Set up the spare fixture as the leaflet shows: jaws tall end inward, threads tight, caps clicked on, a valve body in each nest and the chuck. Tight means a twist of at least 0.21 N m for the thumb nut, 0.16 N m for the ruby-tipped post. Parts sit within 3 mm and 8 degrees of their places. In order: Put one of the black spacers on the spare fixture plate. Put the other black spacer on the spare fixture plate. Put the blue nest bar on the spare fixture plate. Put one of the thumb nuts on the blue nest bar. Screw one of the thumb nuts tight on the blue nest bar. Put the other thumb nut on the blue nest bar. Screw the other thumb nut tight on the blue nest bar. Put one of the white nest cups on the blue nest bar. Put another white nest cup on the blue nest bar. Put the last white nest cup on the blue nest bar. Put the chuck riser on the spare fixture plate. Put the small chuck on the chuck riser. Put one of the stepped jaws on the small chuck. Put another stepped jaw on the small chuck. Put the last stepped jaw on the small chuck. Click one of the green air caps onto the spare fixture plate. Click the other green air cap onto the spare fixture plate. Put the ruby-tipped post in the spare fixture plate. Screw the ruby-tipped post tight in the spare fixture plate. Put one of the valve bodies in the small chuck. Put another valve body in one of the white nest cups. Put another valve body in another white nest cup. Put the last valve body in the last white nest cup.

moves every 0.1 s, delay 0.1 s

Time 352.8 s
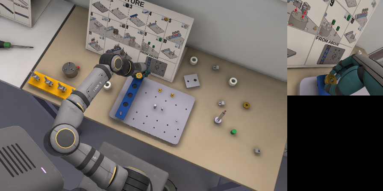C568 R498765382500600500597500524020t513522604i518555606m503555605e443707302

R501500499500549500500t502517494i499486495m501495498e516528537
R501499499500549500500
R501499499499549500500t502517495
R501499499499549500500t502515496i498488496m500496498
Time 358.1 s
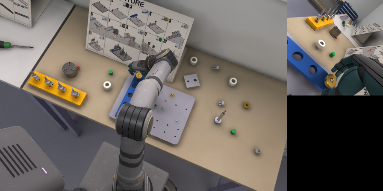C568 R498765382501600500408501539041t513512604i518566606m503566605e497684309

R502500500499456501500
R501500500500470501500
R501500500500484500500
hold
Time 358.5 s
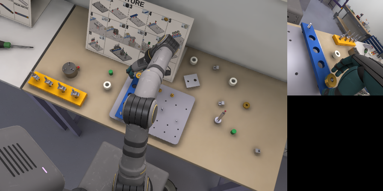C568 R498765382500600500401500485041t513512604i518566606m503566605e500693319

hold
hold
R500500499t500503500i499497499m500498500
Rt500506500i499494499m500495500
Ri500495500
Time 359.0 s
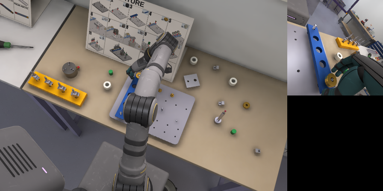C568 R498765382500600500402500479040t513513604i518566605m503565605e500694320

Rt500504500i500496500m500495500
Rt500504500i500496500m500495500
Ri500495500m500495500
Rt500503500m500495500
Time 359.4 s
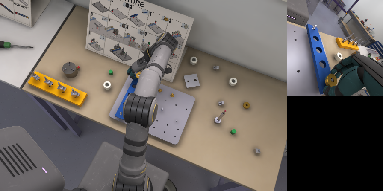C568 R498765382500600500402500479028t513519604i518560605m503559605e500694320

Rt500504500i500498500m500495500
Ri500501500m500500499
Ri500497499m500499499
Rt501509497i500492498m500496498
Rt501516495i499487497m501493498
R501499500500501500500t501515496i499489497
R501499500500507500500t501511498i499492498m500495499e496497498
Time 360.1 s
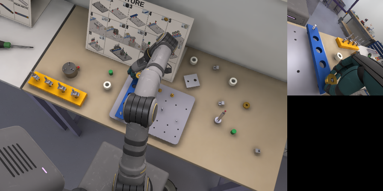C568 R498765382500600500402500479020t513523604i518556605m503556605e500694320

R500500500500515500500
R500500500500529500500t501511497
R500500500500541500500
R501500501500550500500
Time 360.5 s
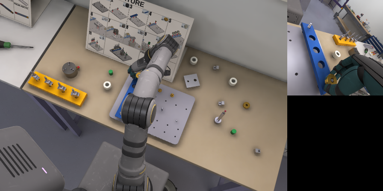C568 R498765382500600500400500493020t513522604i518556605m503555605e499692318

R501500501500554500500
R501499500500556500500t501514496i500491497m501496498
R501499500501556500500t500515495i500490497m501495498
R501499500501556500500t500517495i499489497
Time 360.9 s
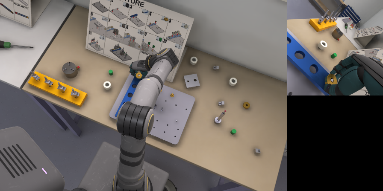C568 R498765382500600499413501549020t513522604i518555605m503555605e496683308

R501499500501555500500
R502499500500555500500t502517495
R502500499500555500500
R502500499500552500500e477494483
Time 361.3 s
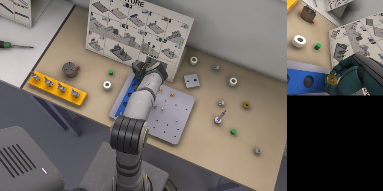C568 R498765382500600499458501591020t512522604i518555605m503555605e493676296

R502500500500548500500
R501501500500546500500
R502501500500547499500
R502500500500550499500e422526504
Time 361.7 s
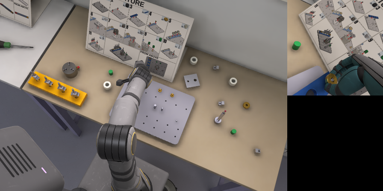C568 R498766382499600499513501599020t513524604i518556605m503556605e484675292

R502499500500553498500
R502498500500555498500
R502499500500556498500
R501499500500557498500
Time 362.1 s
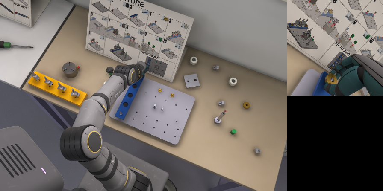C568 R498765382499600500570501571020t514523604i518556605m503555605e454690295

R501499500500556499500t500513496i499489497
R501500499500556499500t500515495i499488496
R502500499500556500500t500516495m500494498
R501500499499556500500
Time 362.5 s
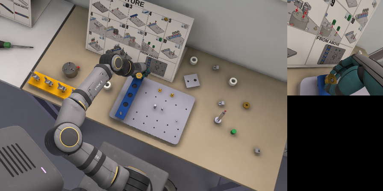C568 R498765382499600500597501524020t513523604i518556605m503555605e445703301

R501500499499556500500
R501500499499556500500
R501500498500556500500
R501500498500553500500
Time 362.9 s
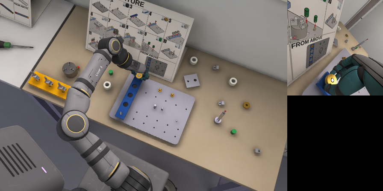C568 R498766382500600500593500462020t513523604i518555605m503555605e450714315

R500500498499543500500
R500499499499531501500
R500499499499518501500
hold
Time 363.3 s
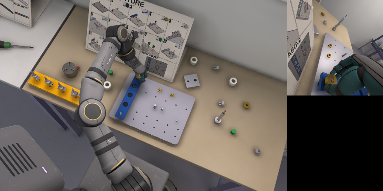C568 R498766382501600500562500421020t513523604i518555605m503555605e461718325

hold
hold
hold
Rt500511497i500493498m501496499
Rt500503500i500498500m500499500
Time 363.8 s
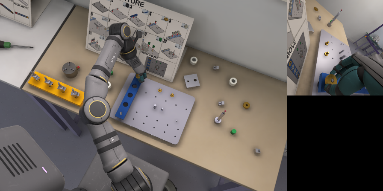C568 R498765382500600499555500417021t513522604i518556605m503555605e463719326

Rt500499500i500501500m500501500
Rt500499500i499501500m500501500
Rt500498500i499502500m500502500
Rt500498500i500502500m500503500
Rt500493500i500507500m500508500
Ri500509500m500508500
Ri500506500
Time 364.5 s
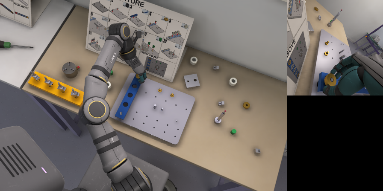C568 R498765382500600500556500417032t513517604i518562606m503561606e463719326

Ri500502500
Rm501501500
hold
R501500499500498500500
R501500500500491500500
R501500500501481500500
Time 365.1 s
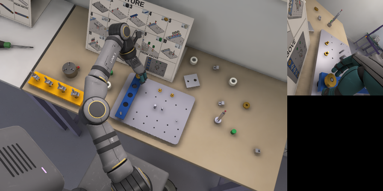C568 R498765382500600500556500417039t513513604i518566606m504565606e463719326

R501499500501466500500e469492477
R501499499501453500500
R501499499500444500500
R501499499500440499500
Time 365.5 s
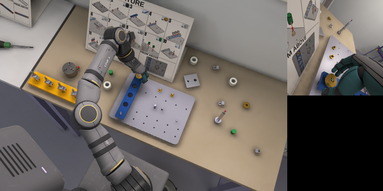C568 R498766382499600501578501438039t513513604i518566606m504565606e455716321

R501499499500439499500
R500500499500439499500
R500500499500439499500e495462457
R500500499500439499500
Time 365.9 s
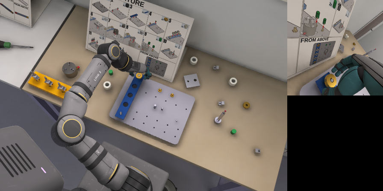C568 R498765382499600500600501500039t513513604i518566606m504565606e446707306

R501500499501439499500
R501500499501440500500
R501502499500440500500
R501502500500441500500
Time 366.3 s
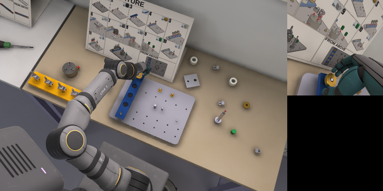C568 R498766382500600500578501563039t513513604i518566606m504565606e452691295

R501500500500445500500
R501497501501450501500e578473494
R501494501501453501500
R501495501501453501500
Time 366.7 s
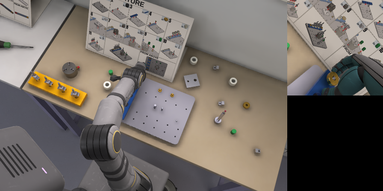C568 R498767382500600498526502597039t513513604i518566606m504565606e479676292

R501495501502452501500
R501496501502448501500
R500497502501444502500
R500499502500441502500
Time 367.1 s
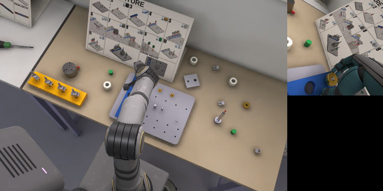C568 R498766381501600499473501596039t513513604i518566606m504565606e492675294

R501500502500439502500
R501500501500439502500
R502500500500439502500e512529542
R501500500499439501500
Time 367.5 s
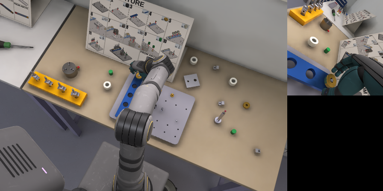C568 R498765382501600501415501552039t513513604i518566606m504565606e498683308

R501501499499442501500
R501501499499452500500
R502501499499464501500
R501500499500479500500
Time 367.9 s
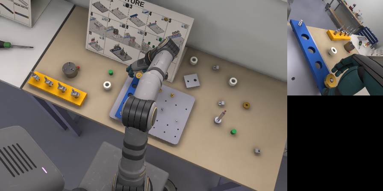C568 R498765382500600500400500498039t513513604i518566606m504565606e500691317

hold
R501499500500497500500
R501499500
hold
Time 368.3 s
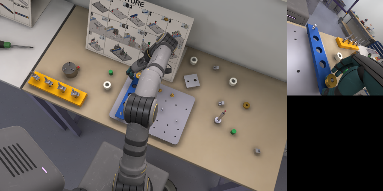C568 R498766382500600500402500479039t513513604i518566606m504565606e500694320

hold
Rt499505500i500494500m500494500
hold
Rt500505500i500494500m500494500
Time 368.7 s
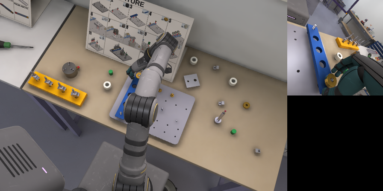C568 R498766382500600500402500479032t513516604i518562606m504561606e501694320

Rt500504500i500494500m500494500
Rt500504500i500494500m500494500
Rt500504500i500494500m500494500
Rt500504500i500499499m500499499
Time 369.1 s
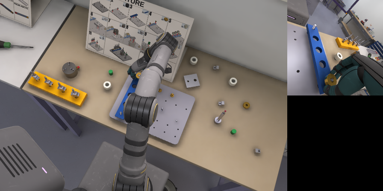C568 R498765382500600500402500479023t513520605i518557606m504555606e501694320

Ri500495499m500498499
Rt501510497i499491497m500496498
Rt501516495i499486496m500493497
R501500500500504500500t502518494i499485495m500492497
R501500500500511500500
R501500500500523500500t501512497i499489497m500494498
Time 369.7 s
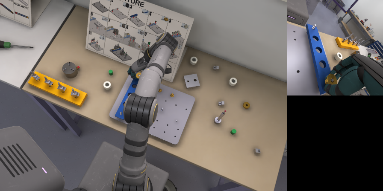C568 R498766382500600500402500481020t513522604i518556605m503555605e501694320

R501500500500537500500m500495499
R501500500500547500500
R501500500500553500500t501514496i499488496m501494498
R501500500500555500500t501516495i499487496
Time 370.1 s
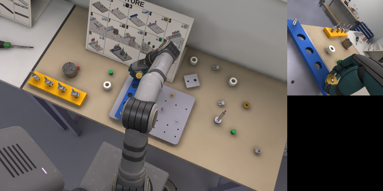C568 R498766382500600500404500528020t513522604i518556605m503554605e499686311

R501500500500556500500t501518495i499486496m501493498
R502500500500556500500
R502500500500556500500
R502500499500556500500t502518494m500493497
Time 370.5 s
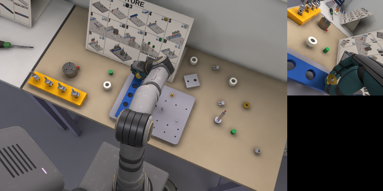C568 R498766382500600499439501579020t512522604i518555606m504554606e495678300

R502500499500556499500
R502500499500553499500e478492480
R502500499501548499500
R501501500501544500500
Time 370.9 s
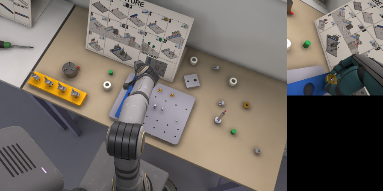C568 R498766382500600499488501599019t513523604i518556606m503555605e491675293

R501501500500544500500t500516495i499484495
R502501500500547500500
R502500499500550499500
R501499499500553498500
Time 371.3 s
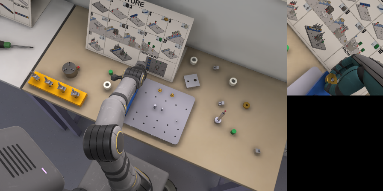C568 R498766382498600499538501592019t513523604i518556606m503554605e478677292

R501498499500555498500
R501499499499556498500
R501499499499556498500
R501499499499556499500
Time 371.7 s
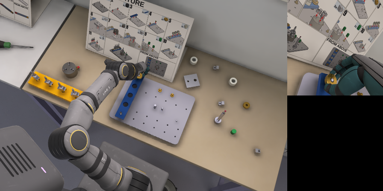C568 R498766382499600500584501554019t513523604i518555606m503554605e453691295

R501499499499556499500
R501500499500556499500
R500500499500556499500
R500500499500555500500
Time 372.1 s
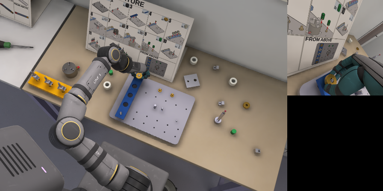C568 R498766382500600500600500494019t513522604i518555606m503554605e446707306

R500500499500555500500
R500500499499555501500
R500500499499549501500
R500500499499540501500
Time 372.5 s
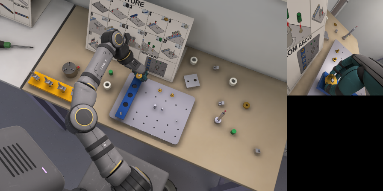C568 R498766382500600501578500437019t512522604i518555606m503554605e454715319

R500499499500526500500
R500499499500514500500
Rt500515496i499488496m501495498
Rt500517495i499487495m501494498
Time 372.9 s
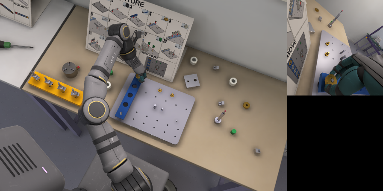C568 R498766382501600500556500417019t512522604i518555606m503554605e462718326

Ri499486495
Rt501518495
Rt500513496i499490497m500495498
Rt500504499i500497499m500499499
Rt500499500i500501500m500501500
Rt500499500i500501500m500501500
Rt500498500i499502500m500502500
Rt500498500i499502500m500502500
Rt500494500i500506500m500507500
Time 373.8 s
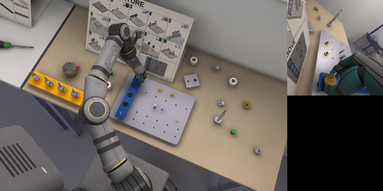C568 R498766382500600500556500417025t512520604i518558606m503556605e463718326

Rt500493500i500509499m500509500
Ri500506499
R501500499i500503500
hold
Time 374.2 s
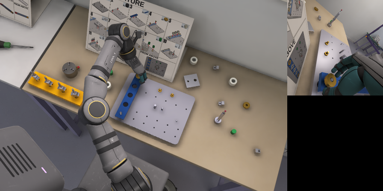C568 R498766382500600500556500417038t512514604i518565605m503564605e463718326

hold
R501500500500498500500
R501500500500492500500
R501500500500482500500
R501499500500467500500
